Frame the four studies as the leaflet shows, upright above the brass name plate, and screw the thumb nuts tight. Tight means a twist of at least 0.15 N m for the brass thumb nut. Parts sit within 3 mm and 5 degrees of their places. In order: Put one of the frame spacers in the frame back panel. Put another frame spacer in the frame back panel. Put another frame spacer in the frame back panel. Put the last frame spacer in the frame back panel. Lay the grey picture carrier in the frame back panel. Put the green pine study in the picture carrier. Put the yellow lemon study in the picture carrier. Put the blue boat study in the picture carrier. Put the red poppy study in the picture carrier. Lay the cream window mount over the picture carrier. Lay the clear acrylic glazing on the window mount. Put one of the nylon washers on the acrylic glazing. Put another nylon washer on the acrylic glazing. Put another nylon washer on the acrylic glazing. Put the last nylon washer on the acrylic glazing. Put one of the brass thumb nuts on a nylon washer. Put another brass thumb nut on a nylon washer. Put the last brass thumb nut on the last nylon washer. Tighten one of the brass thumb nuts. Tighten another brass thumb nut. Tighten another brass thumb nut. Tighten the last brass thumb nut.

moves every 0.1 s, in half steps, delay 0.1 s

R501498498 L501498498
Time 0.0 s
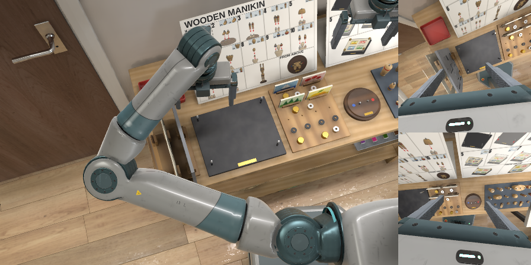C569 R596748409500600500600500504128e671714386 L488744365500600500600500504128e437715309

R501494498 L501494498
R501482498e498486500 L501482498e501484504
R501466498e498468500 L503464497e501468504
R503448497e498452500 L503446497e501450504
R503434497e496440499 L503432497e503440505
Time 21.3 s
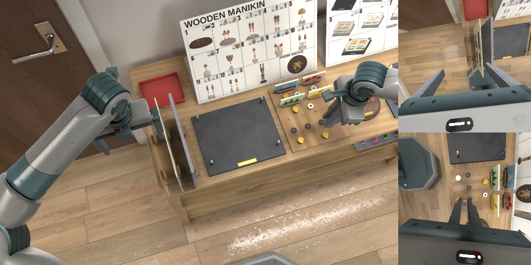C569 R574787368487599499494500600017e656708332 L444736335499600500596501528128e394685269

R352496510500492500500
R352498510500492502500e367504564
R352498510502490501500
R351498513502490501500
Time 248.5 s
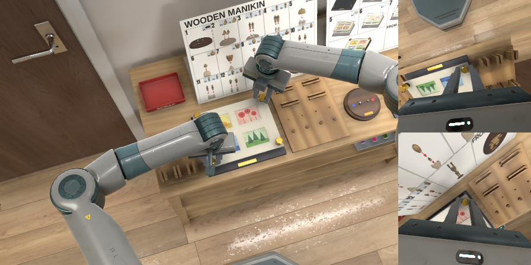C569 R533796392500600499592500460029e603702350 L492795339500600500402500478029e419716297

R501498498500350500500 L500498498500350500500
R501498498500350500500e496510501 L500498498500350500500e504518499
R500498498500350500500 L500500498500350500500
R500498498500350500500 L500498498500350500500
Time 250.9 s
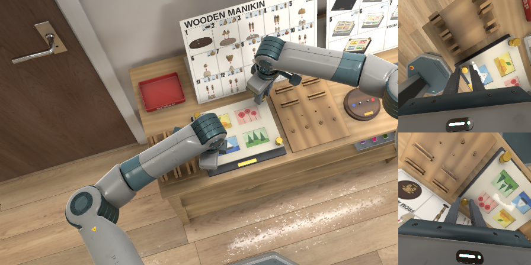C569 R533796392500600500433500425029e604707350 L492795339501600501510499599029e422737292

R501498498500500500471 L502496500500500500471
hold
hold
hold
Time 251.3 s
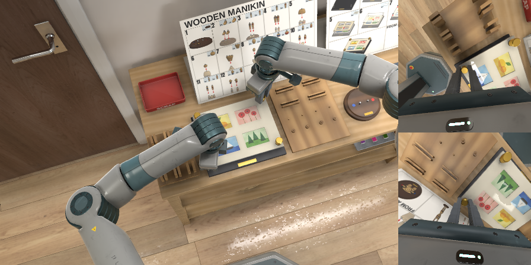C569 R533796392500600500433500425020e604707350 L492795339501600501510499600021e422737292

hold
R500498498500530502500 L501498498500530500500
R500498498500574502500 L501498498500574500500
R500498498500614502500e492502502 L501498498500614500500
R500498498500636500500 L501498498500636500500e496468509
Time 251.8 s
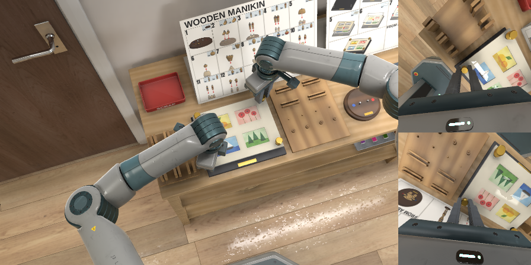C569 R533796392500600500419500442020e604707350 L492795339501600500531499595021e421736292

R499498496500646500500 L501498498500646500500
R499498496500650500500 L501498498500650500500
R499498496500650500500 L501498498500650500500
R499498496500650500500e494506499 L501498498500650500500
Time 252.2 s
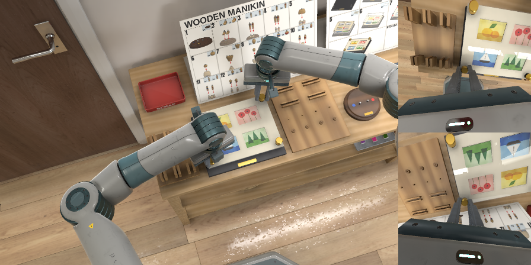C569 R533796392501600500404500528020e604707350 L492795339501600500594499534021e420731293

R499498496500650500500 L501498498500650500500
R499498496500650500500e492500500 L501498498500650500500e500470510
R499498496500650500500 L501498498500650500500
R497498497500650500500 L501498498502650500500
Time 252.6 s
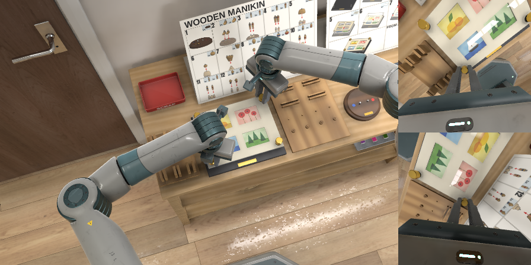C569 R533796392500600500446500584020e604707350 L492795339500600499593499464021e420727294

R498498499500650500500e490502500 L501498498502650500500
R498498499500650500500 L501498498500652500500
R498498499502650500500e490494500 L501498498500652500500
R498498499502652500500 L501498498500650500500
